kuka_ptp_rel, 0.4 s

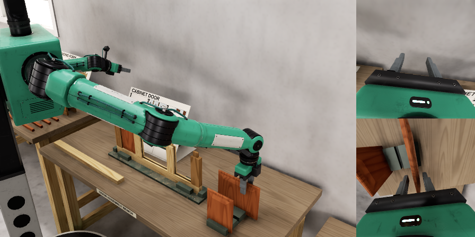R joints 65 54 -87 52 -91 67 71, 640 -593 919, 0 0 -100, 96 29 0, 38. L joints 7 57 -21 122 -1 -62 67, 600 422 1111, 87 26 -42, 29 -96 1, 60. Torso joints 820. Base. Camera -115 -1390 1775, 45 77 -46, 85 -52 -3

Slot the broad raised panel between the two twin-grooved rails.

R: PTP_REL {A1 -1.08, A2 -1.29, A3 0.08, A4 -2.01, A5 0.27, A6 -1.07, A7 -0.81}
